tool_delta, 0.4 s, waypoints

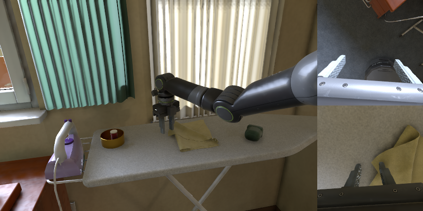R 17 425 813, 0 100 0, 78 0 62, 40. L -368 446 255, 0 100 0, 57 0 82, 110. Camera 1342, -2 36 93, 100 5 0

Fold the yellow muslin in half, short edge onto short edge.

R499505523500500499500 L500500500500500500500
